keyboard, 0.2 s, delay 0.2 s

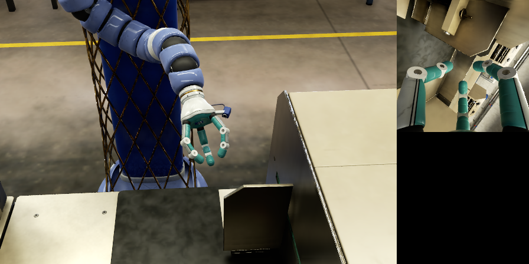R 24 740 760, 27 46 -85, -3 -87 -49, 41, tips 0 -29 146, 25 14 146, -24 14 146. Camera 1869, 0 66 75, 100 1 0

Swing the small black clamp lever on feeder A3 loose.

> d24 f15 w7 i4 q3 l6
